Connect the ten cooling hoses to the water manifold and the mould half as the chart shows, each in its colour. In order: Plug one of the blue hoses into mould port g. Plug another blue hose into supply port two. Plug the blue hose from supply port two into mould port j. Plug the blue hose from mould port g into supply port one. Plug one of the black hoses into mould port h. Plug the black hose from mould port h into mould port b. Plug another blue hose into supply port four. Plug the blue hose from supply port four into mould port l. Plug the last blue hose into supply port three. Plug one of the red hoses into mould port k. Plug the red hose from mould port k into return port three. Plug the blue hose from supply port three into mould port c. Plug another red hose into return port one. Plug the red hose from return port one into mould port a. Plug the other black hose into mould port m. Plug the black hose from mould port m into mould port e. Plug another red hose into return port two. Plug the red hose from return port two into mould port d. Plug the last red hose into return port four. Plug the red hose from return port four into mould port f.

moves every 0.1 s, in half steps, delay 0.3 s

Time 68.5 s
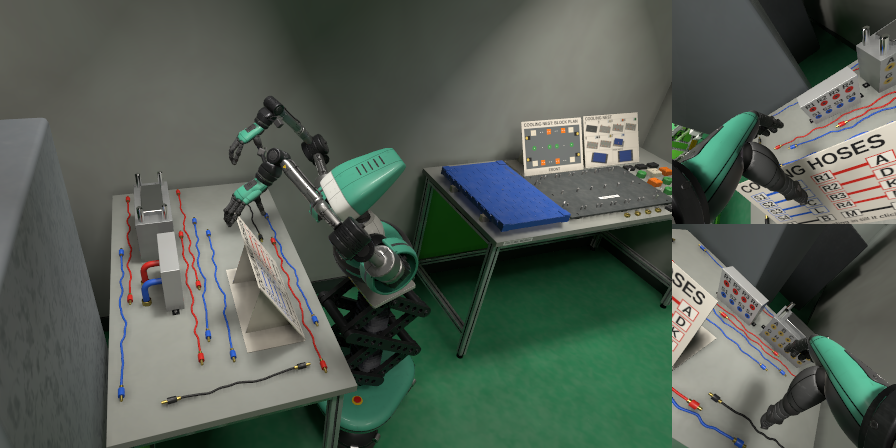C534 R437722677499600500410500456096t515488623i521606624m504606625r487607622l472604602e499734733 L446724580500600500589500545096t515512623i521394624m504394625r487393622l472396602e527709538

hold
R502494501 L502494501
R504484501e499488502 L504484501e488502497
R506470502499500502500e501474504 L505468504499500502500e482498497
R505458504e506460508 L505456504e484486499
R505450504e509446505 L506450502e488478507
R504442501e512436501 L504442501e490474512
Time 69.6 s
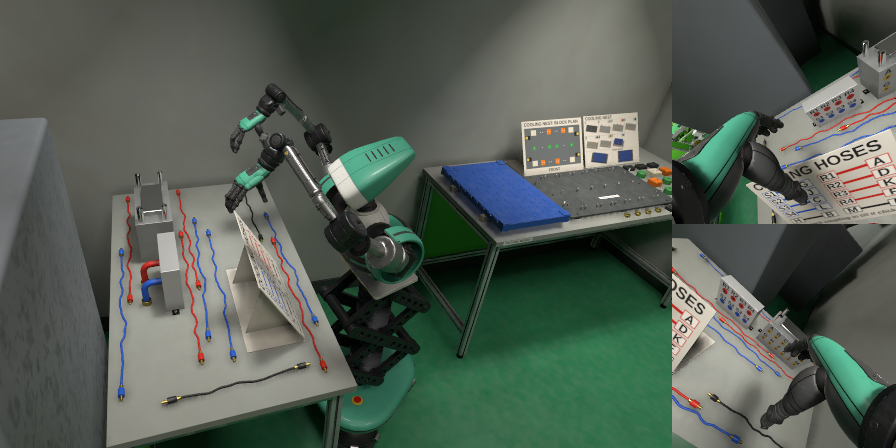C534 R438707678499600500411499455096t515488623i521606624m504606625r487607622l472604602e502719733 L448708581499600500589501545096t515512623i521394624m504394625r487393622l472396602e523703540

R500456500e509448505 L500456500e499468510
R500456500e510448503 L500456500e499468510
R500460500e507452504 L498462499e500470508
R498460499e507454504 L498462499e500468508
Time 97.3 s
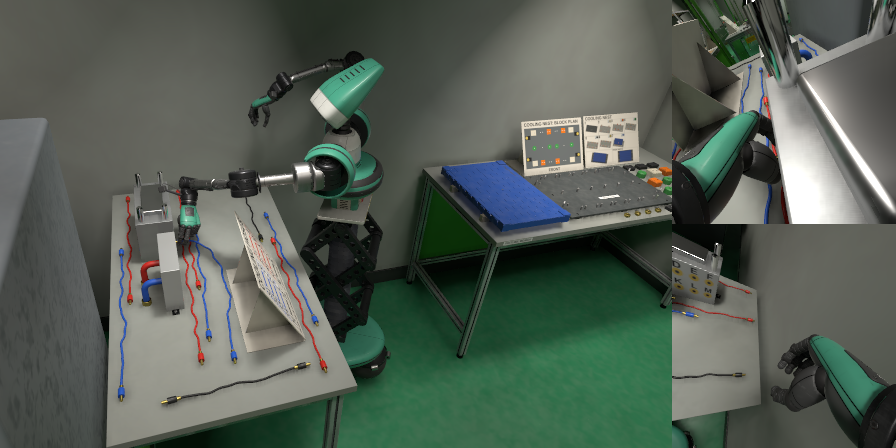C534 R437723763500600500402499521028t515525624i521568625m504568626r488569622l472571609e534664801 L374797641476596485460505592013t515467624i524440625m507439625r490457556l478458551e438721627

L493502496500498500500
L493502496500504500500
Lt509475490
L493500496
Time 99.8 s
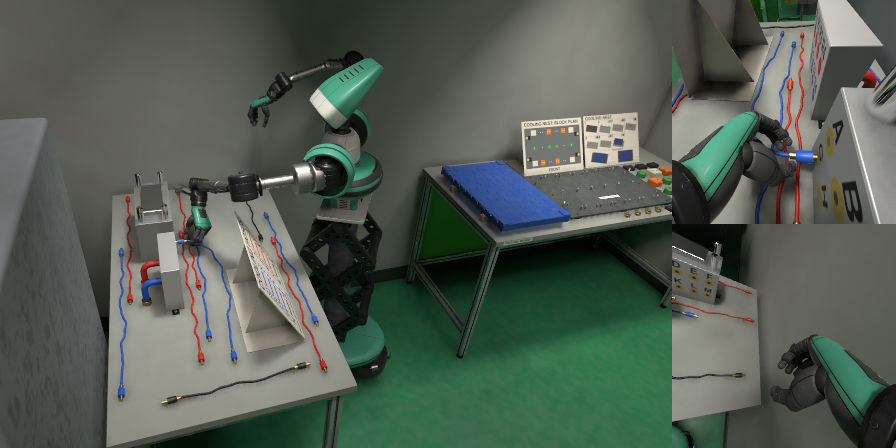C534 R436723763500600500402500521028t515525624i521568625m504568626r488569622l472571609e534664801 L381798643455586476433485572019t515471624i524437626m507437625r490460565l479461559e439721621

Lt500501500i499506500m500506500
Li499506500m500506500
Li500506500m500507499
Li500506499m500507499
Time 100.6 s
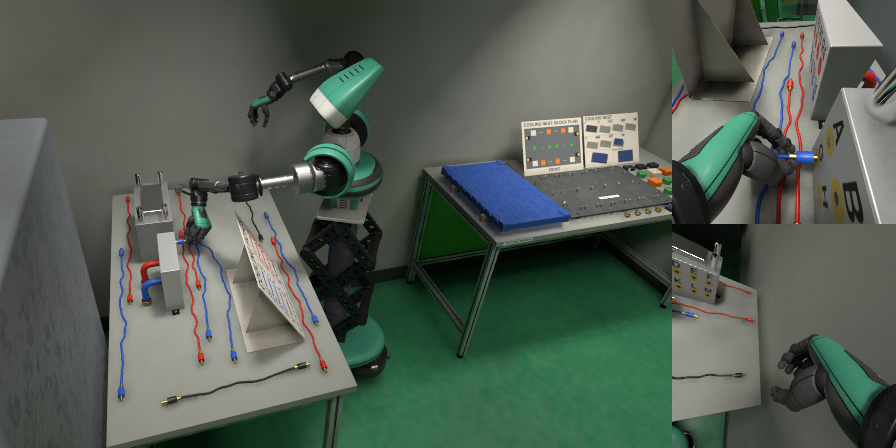C534 R436723763500600500402500521028t515525624i521568625m504568626r488569622l472571609e534664801 L381798643455586476433485573008t515471625i524450626m507448626r490460566l479461559e439721621

Lt502482495i498508497m499507495r500500497l501500497
Ll501500497
Lr500500497l501499497
Li497508497r500500497l501500497
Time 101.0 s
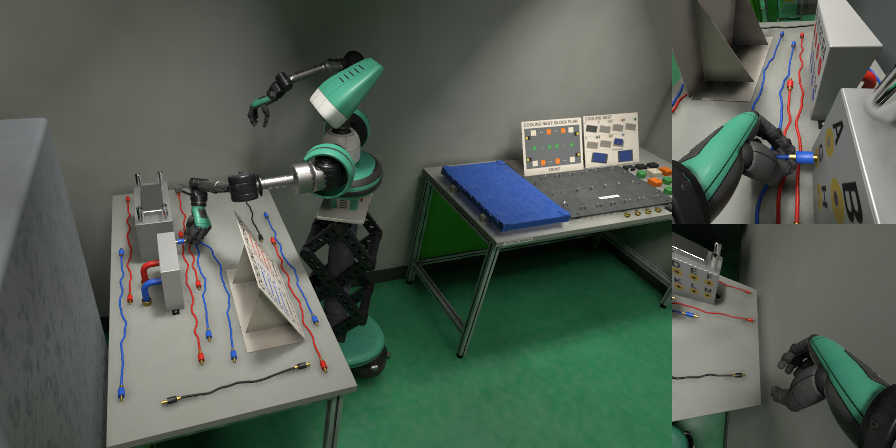C534 R436723763500600500402500521028t515525624i521568625m504568626r488569622l472571609e534664801 L381798643455586476433485573006t514470624i524450625m506449625r490460564l479461558e439721621

Ll500500498
Lr500500497l500500498
L492500498
L487500496
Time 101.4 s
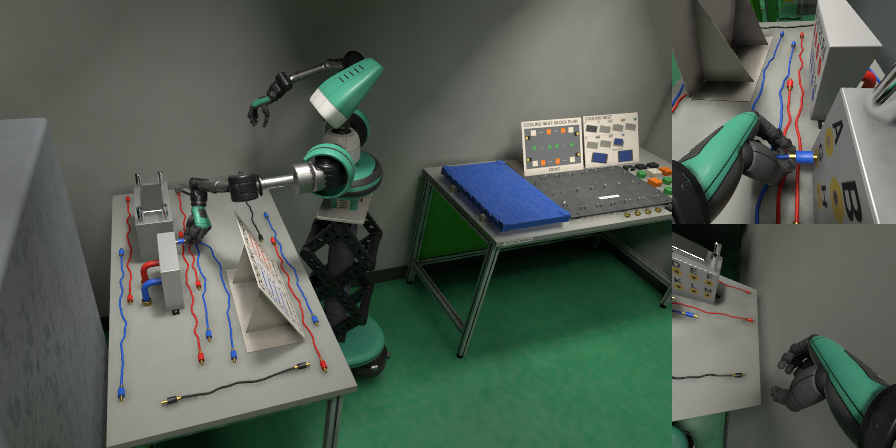C534 R436723763500600500402500521028t515525624i521568625m504568626r488569622l472571609e534664801 L381798643455586476433485573005t514469624i524450626m506449625r490460560l479461554e439721621

L481500494r500499498l500499498
L477502493
L475502492
L475502492t504485496r499499499l500499499
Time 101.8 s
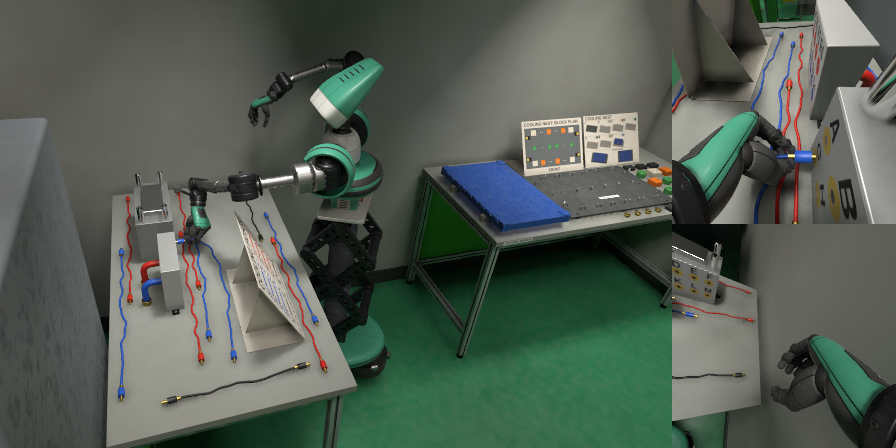C534 R437723763500600500402499521028t515525624i521568625m504568626r488569622l472571609e534664801 L380798643455586476433485573004t513468624i524450626m506449625r490459558l479460553e439721622

L477500495
L478500497
L479496493i497510496m500508497r500499499l500499500
L480496490
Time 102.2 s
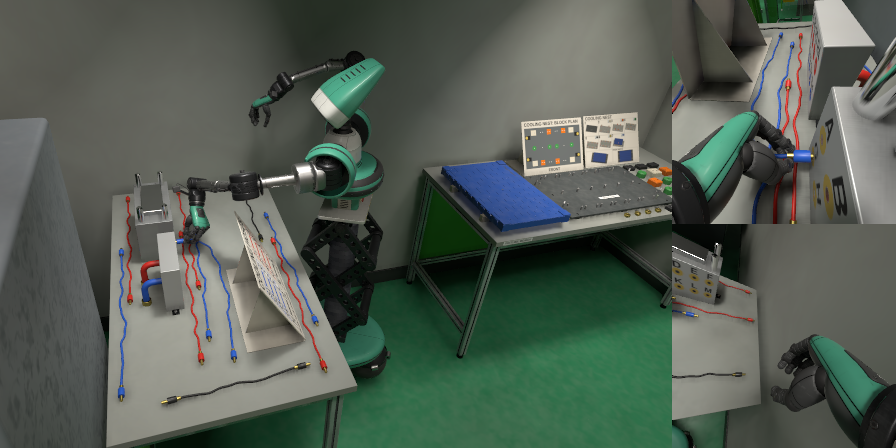C534 R437723763499600500402499521028t515525624i521568625m504568626r488569622l472571609e534664801 L380798643456586476433485573004t512467624i524449626m506448625r490458557l478459551e439721623

L481500488
L483504488
L485506493
L486502498
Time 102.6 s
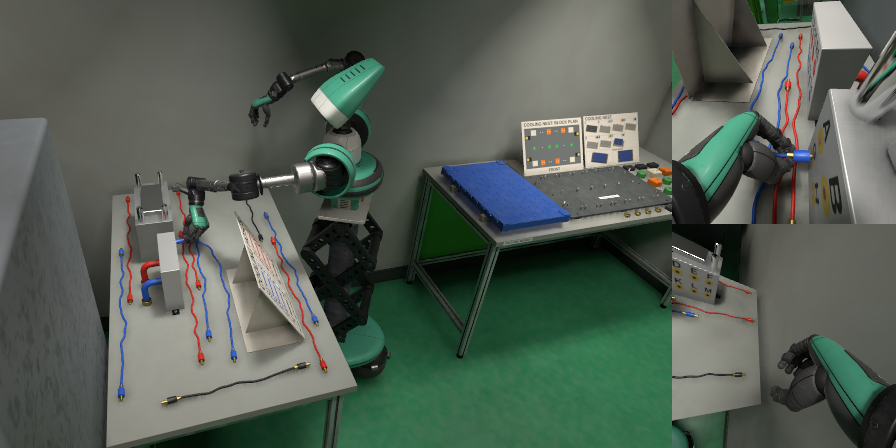C534 R437723763499600500402499521028t515525624i521568625m504568626r488569622l472571609e534664801 L379797642455586476433485573004t512466624i524448626m507448626r490457556l478458551e439721622

hold
hold
hold
L494500498
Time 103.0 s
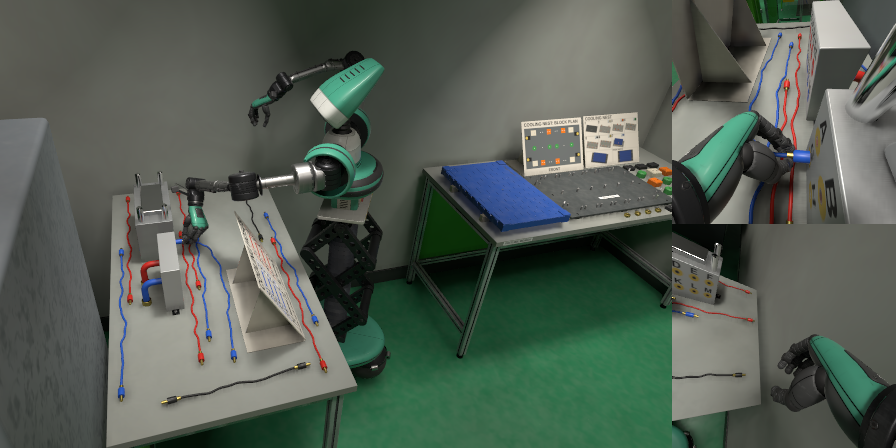C534 R437723763499600500402499521028t515525624i521568625m504568626r488569622l472571609e534664801 L379798642455586476433485572004t512466624i524448626m507448626r490457556l478458551e439721622

L503498499
L508498501
L510498501
L510498503t504490497i498508497m498508496r500499500
Lt504488497i498509497
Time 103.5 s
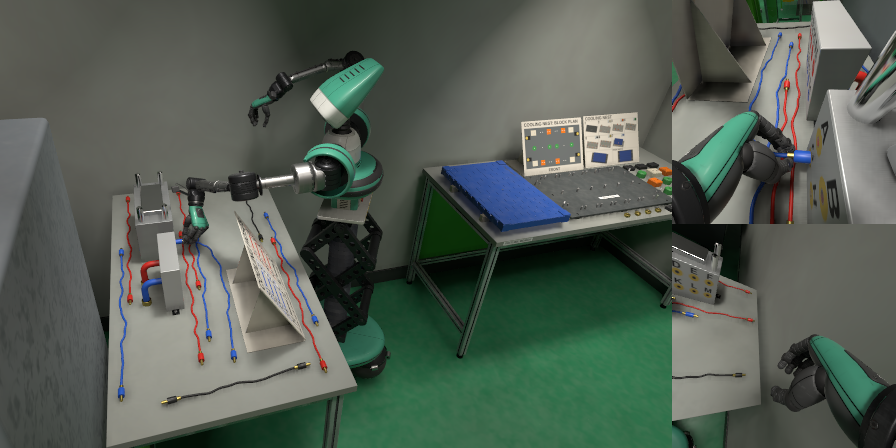C534 R436723763500600500402500521028t515525624i521568625m504568626r488569622l472571609e534664801 L379798642455586476433485573004t512467624i524449626m507448626r490457556l478458551e439721621

Lt504486496m498509495
Lt504484495i497509496m499509495
hold
Lt503489497i498503499m500503497r500501502l500501501
